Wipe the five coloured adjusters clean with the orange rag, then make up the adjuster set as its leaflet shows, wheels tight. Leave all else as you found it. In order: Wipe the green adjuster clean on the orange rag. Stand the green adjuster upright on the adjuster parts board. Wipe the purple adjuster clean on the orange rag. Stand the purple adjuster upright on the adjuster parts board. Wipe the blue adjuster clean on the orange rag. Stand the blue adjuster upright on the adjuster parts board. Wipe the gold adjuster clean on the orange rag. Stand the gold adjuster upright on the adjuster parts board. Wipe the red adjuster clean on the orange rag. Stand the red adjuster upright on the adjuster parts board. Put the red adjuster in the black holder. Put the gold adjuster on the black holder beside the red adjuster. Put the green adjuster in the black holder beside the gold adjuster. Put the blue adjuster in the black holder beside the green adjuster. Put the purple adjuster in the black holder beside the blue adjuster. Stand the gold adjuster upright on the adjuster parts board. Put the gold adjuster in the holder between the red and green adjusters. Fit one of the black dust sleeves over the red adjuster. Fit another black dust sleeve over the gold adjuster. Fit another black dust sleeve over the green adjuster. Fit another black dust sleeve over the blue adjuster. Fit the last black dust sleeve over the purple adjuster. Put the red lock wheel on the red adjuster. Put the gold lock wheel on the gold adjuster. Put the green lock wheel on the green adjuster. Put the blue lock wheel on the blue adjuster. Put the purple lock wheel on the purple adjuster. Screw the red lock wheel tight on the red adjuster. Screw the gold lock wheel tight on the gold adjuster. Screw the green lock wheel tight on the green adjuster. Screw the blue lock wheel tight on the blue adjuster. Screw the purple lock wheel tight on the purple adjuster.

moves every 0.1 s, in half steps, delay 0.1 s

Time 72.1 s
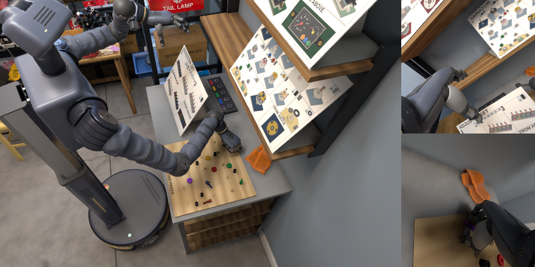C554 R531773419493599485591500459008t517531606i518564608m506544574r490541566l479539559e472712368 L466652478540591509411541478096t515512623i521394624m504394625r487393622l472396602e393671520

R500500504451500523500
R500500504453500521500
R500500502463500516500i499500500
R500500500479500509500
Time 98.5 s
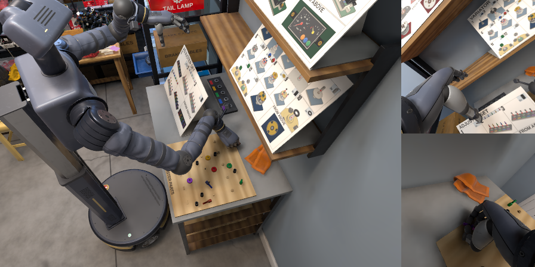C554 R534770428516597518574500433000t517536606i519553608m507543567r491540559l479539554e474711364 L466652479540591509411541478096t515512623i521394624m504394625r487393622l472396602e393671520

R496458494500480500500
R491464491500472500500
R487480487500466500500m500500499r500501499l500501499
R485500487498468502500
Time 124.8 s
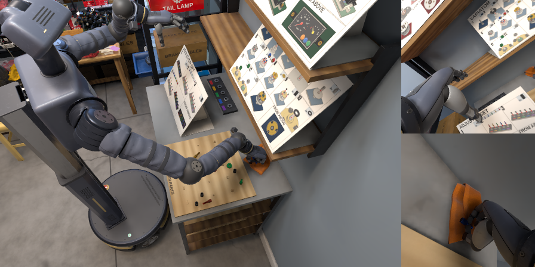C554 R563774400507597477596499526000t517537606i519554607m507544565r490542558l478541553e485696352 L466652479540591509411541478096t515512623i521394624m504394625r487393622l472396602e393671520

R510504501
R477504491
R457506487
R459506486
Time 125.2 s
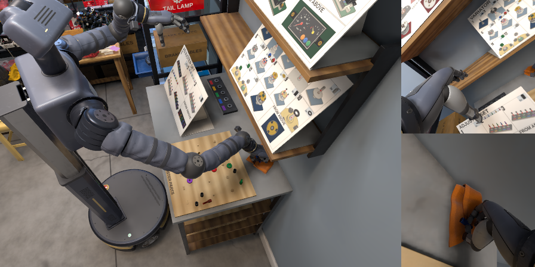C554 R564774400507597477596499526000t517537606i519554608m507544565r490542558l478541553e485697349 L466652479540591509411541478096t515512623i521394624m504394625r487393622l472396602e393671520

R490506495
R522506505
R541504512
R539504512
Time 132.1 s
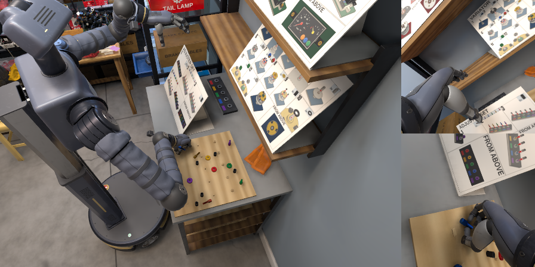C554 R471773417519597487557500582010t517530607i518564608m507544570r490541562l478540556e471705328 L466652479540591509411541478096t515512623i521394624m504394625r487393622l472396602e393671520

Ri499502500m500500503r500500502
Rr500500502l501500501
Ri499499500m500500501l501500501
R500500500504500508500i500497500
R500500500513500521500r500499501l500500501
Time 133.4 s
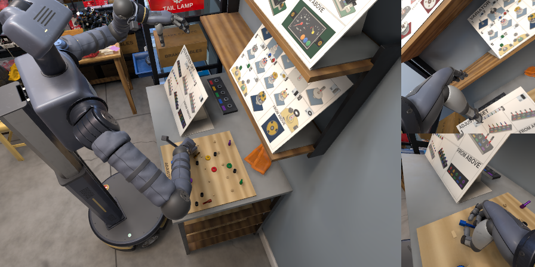C554 R469773418463589525556500583009t518530606i518564608m506544574r490540566l479539560e476690317 L466652479540591509411541478096t515512623i521394624m504394625r487393622l472396602e393671520

R500500500502500504500
hold
hold
Rt500505500i501495500
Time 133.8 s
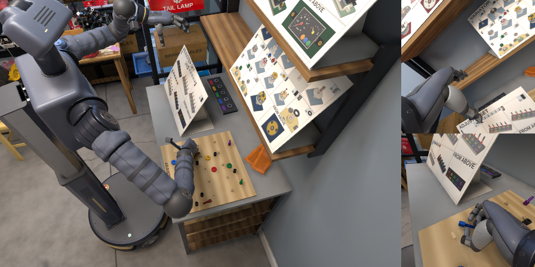C554 R469773419460588527557500582009t518530606i518564608m506544574r490540566l479539560e476689317 L466652479540591509411541478096t515512623i521394624m504394625r487393622l472396602e393671520

hold
Ri501495500
Ri500495500
Rt500501500i500495500
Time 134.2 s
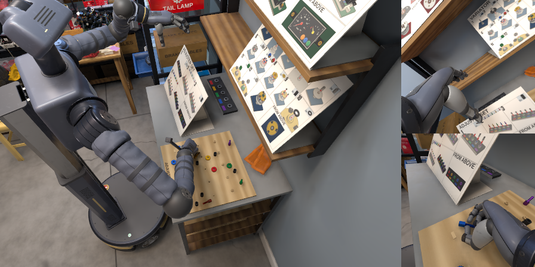C554 R469773419460588527557500582001t518535606i519558608m506544574r490540566l479539560e476689317 L466652479540591509411541478096t515512623i521394624m504394625r487393622l472396602e393671520

Rt500501500i500495500
Rt500502500i501495500
Rt500503500i500498500
Rt500501499i500498498l500500499
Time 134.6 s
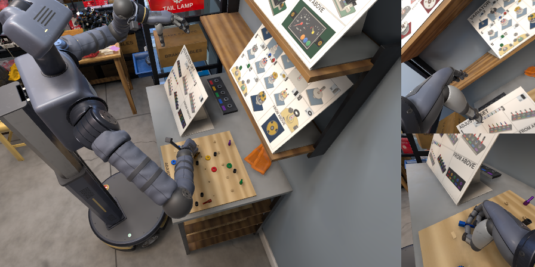C554 R469773419460588527557500582000t518536607i519554609m506544574r490540566l479539560e476689317 L466652479540591509411541478096t515512623i521394624m504394625r487393622l472396602e393671520

Rt500502498i500497497m500500497r500500497l500500497
hold
Rt501504498i501496498m500500497r500500497
Ri501496499m500500497r500500497l501501498
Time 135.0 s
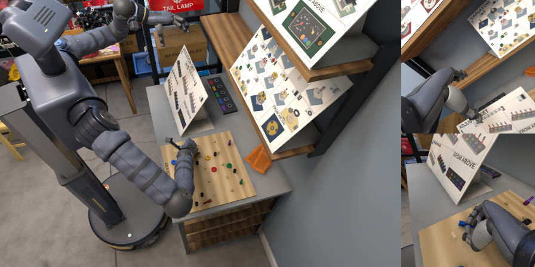C554 R469773419460588527557500582000t518536606i519553607m506544571r490540563l478539557e476689317 L466652479540591509411541478096t515512623i521394624m504394625r487393622l472396602e393671520

R500496500m500500497l501501498
R500490500500500498500t500502499i500498499m500500497r500501497l501501498
R498484500491500487500l500500498
R496478500478500469500l500500499
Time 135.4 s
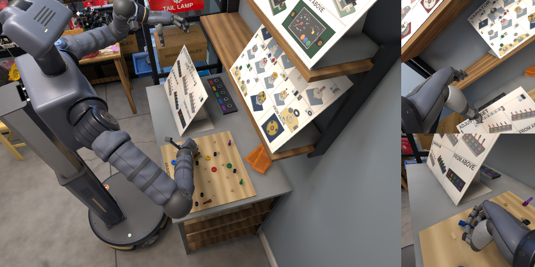C554 R469771418464590525557500582000t518536606i519553608m506544567r490541560l479540554e475690316 L467652479540591509411541478096t515512623i521394624m504394625r487393622l472396602e393671520

R496474500467500454500r500501500e493522508
R498474502460500442500e500532532
R500478502456500435500t500503499i501497499
R500484502454500433500t500504498i501497498r499500499
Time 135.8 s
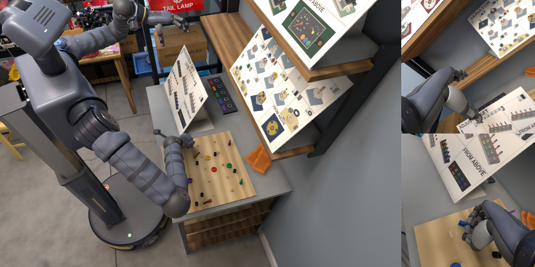C554 R470766417501600499557500582000t518536606i519553608m506544567r490542560l479540554e474697322 L466652479540591509411541478096t515512623i521394624m504394625r487393622l472396602e392671520

R500490502454500435500i501496498m500500499l500500499
R500494502454500435500m500501498r500501498l500501499
R498496502454500433500l500501499e484560599
R498498502454500433500t500505498
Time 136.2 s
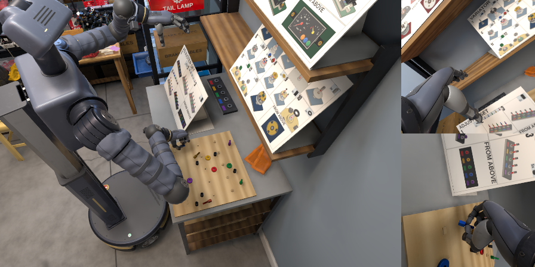C554 R472764416546583468557500582000t518536606i519553608m506545565r490542558l478541553e471710340 L466652479540591509411541478096t515512623i521394624m504394625r487393622l472396602e393671520

R498498502460500442500
R498498502469500460500
R498498500480498475500e484518529
Rt501503499i500497498
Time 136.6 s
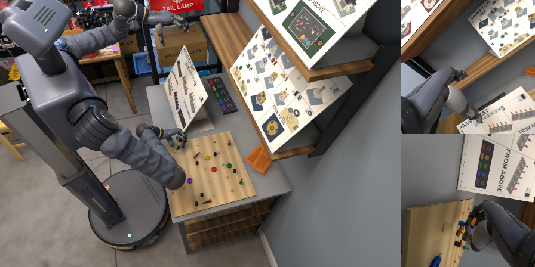C554 R472762416568556453557500582000t518536606i519553608m506545565r490542558l478541553e467717352 L466652479540591509411541478096t515512623i521394624m504394625r487393622l472396602e393671520

Rm500499501r500499501l501499501
Rm500499502
Rr500499502
R500506502l500500501
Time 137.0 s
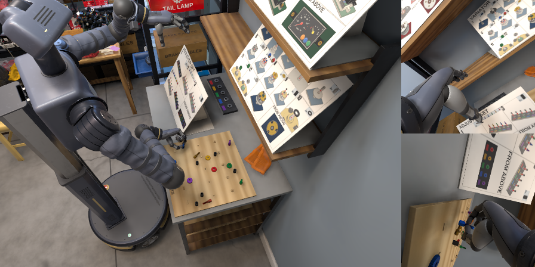C554 R472763416569555453556500583000t518536607i519553608m506544567r490541559l479540554e467717352 L466652479540591509411541478096t515512623i521394624m504394625r487393622l472396602e393671520

R500514504
R500518504
R500518504
R500516502
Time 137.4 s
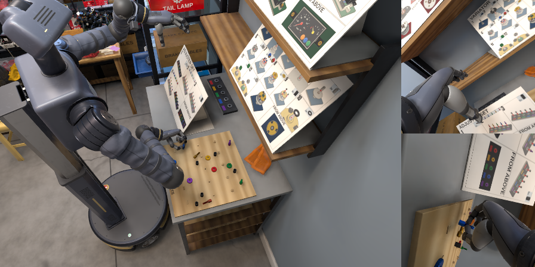C554 R473766417569554453556500583000t518536607i519553608m506544567r490541560l479540554e466718353 L466652479540591509411541478096t515512623i521394624m504394625r487393622l472396602e393671520

R498512502
R494508502
R492504502
R492504502
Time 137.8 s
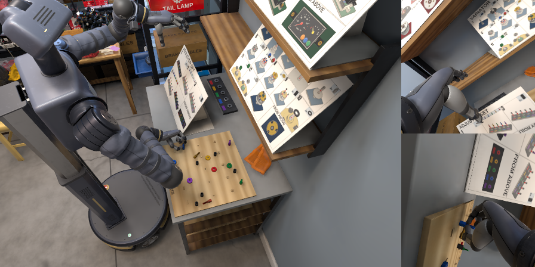C554 R472767418569554453556500583000t518536606i519554608m506544567r490541560l479540554e464719354 L466652479540591509411541478096t515512623i521394624m504394625r487393622l472396602e393671520

R492502502
Ri501496498r500500499e488508499
Rt501504498m500500499l500500499
R498502500500500500500i501495498r499501498
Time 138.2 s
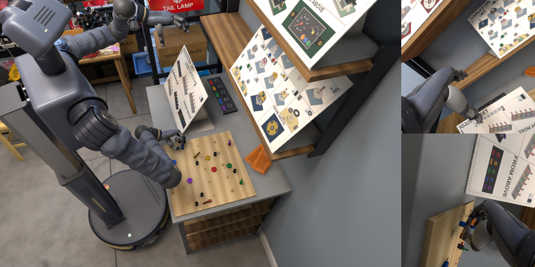C554 R471767418569555453557500582000t518536606i519554608m506544567r490541560l479540554e463720354 L466652479540591509411541478096t515512623i521394624m504394625r487393622l472396602e393671520

Rm500501498l500501498
hold
Rt500502499i500498499l501500500
Rt500501500i500501500m500499501r501499501l500499501
Rt500499500i500502500
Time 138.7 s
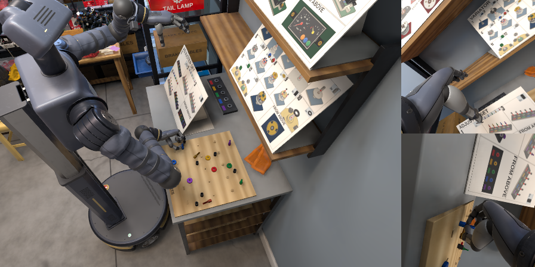C554 R471767418569554453557500582000t518536607i519553609m506545565r490542558l479541553e463720354 L466652479540591509411541478096t515512623i521394624m504394625r487393622l472396602e393671520

Rt500497500i500503500
Rt500495501i499504500
Rt500491501i499511500m500500502r500500502l500500502
Rt500494500i498513500r499500503l500500503
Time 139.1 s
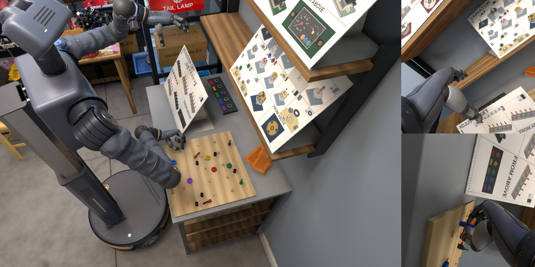C554 R471767418569555453557500582003t517532607i519557608m506544566r491541559l478540554e463720354 L466652479540591509411541478096t515512623i521394624m504394625r487393622l472396602e393671520

Rt500497499i499511499m500500506r499500504
Ri500503499m500500506
Ri500498500r500500502l501500502
R500500500r500500502
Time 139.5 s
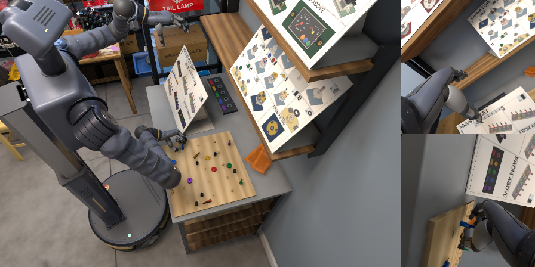C554 R471768418569555453557500582013t518528606i517568607m506543573r490541563l478540556e463720354 L466652479540591509411541478096t515512623i521394624m504394625r487393622l472396602e393671520

Rm500500501
Rr500500502l500500501
Rr500499501
Rr500499501l500499501
R500498500t500501500i500498499
R498496500t500503499i501496498m500500498r500500498l501499499e494504494
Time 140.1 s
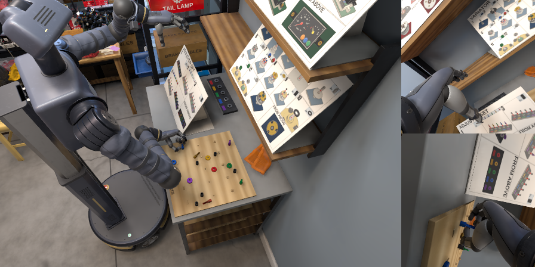C554 R471768418569555453557500582011t517528606i517566608m506543574r490540566l478539559e463720354 L466652479540591509411541478096t515512623i521394624m504394625r487393622l472396602e393671520

R500488500t500501500i500499500m500500501r501500500l501500500e489508489
R502476498t500503499i500498499m500500499r500500499l501500499e487508485
R509468491502498502500t500499500i500500501m500500501r500500501l500500501e492500468
R521464479506492506500t500502499i500497499m500500499r500500499l500500499e509484445
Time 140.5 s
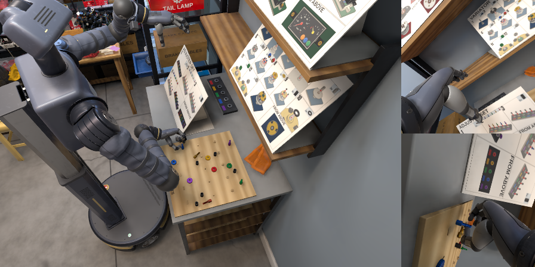C554 R471763417569555453556500583007t518531605i518563607m506543573r490540565l479539558e461721350 L466652479540591509411541478096t515512623i521394624m504394625r487393622l472396602e393671520

R534468466515484513500t500500501i500500501m500500501r500500501l500500501
R547478453524480525500t500500501
R549490457528496532500
R544498473528524536500
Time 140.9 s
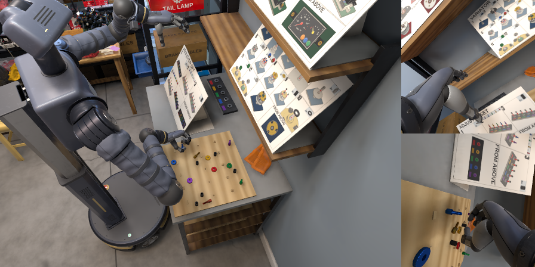C554 R480759410562572468549496587007t517531606i518563608m506543574r490540566l479539559e468710330 L467652478540591509411541478096t515512623i521394624m504394625r487393622l472396602e393671520

R537500490528550538500
R530500500528566536500e497510516
R524502505528574530500e490522529
R520500505530578524500e482530531
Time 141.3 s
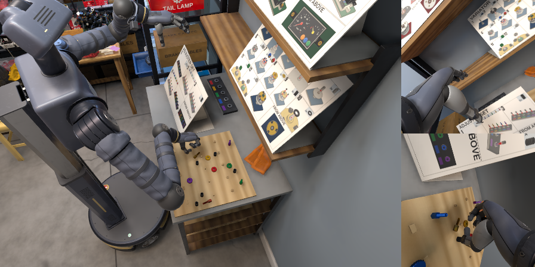C554 R485760409526591467583497556008t517531606i518563608m506543574r490540566l479539559e467710331 L466652479540591509411541478096t515512623i521394624m504394625r487393622l472396602e393671520

R516502501531578518500e476534528
R512502499533576512500
R510506497533570508500
R510510495532562502500
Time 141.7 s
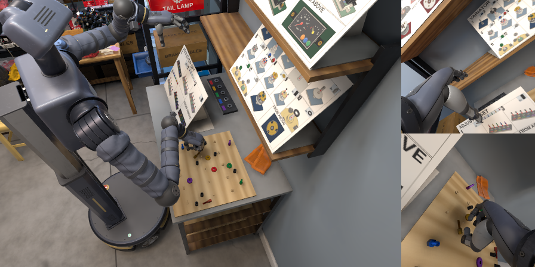C554 R487761410501599483600500504008t517531606i518563608m506543574r490540566l479539559e461717336 L466652479540591509411541478096t515512623i521394624m504394625r487393622l472396602e393671520

R510512495528548498500
R508514496520532497500
R506512498512518497500
R502508500506508498500
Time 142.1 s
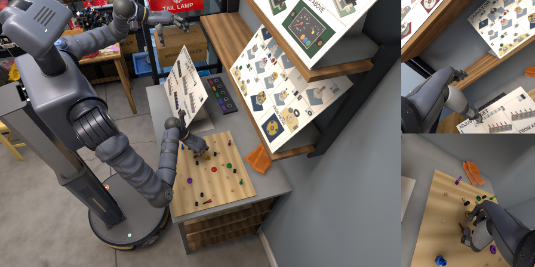C554 R489764409499600499597500477008t517531606i518563608m506543574r490540566l479539559e455721335 L466652479540591509411541478096t515512623i521394624m504394625r487393622l472396602e393671520

hold
R500502500
hold
hold
hold
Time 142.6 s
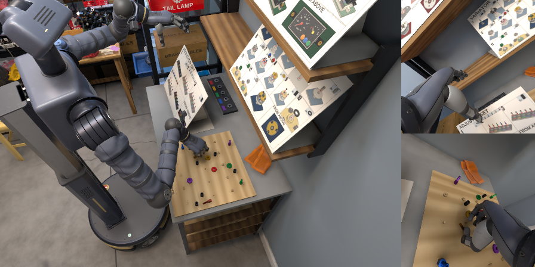C554 R489764409500600500597500476008t518531606i518563608m506543574r490540566l479539559e455721335 L466652479540591509411541478096t515512623i521394624m504394625r487393622l472396602e393671520

R498506500
R498514498
R500524498
R502530498e500498496
R500530498
